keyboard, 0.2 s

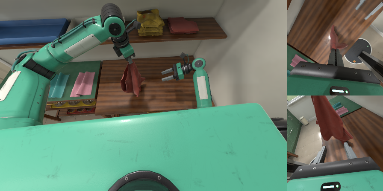R 136 523 408, -87 49 0, 9 17 98, 57. L -74 379 399, 13 98 16, 51 7 -86, 2. Base. Camera 1527, 0 89 45, 100 0 0

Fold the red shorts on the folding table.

R> a3 r1 s1 i4 q3 L> k1 q8 l2 x2
